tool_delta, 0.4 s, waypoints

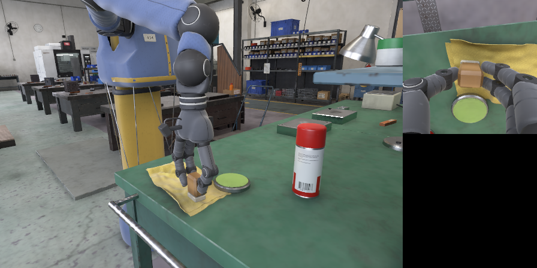R -20 273 542, 0 100 0, -54 0 84, 34, tips 0 -28 176, 15 29 178, -15 29 178. Camera 1175, -1 28 96, 100 3 0

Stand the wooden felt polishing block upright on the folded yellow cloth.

R500500501500500500499t500499500i500501500m500501500
